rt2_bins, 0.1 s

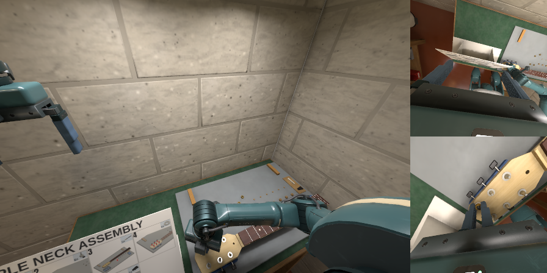R 299 -103 68, 1 1 -100, -62 -79 -2, 12. L 414 184 488, 0 0 -100, 0 -100 0, 110. Base. Head -22 32. Camera 112 -34 651, 79 -32 -53, -37 -93 0

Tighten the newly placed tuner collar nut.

0 128 128 128 128 128 121 194 128 128 128 128 128 128 0 128 128 128 128 128
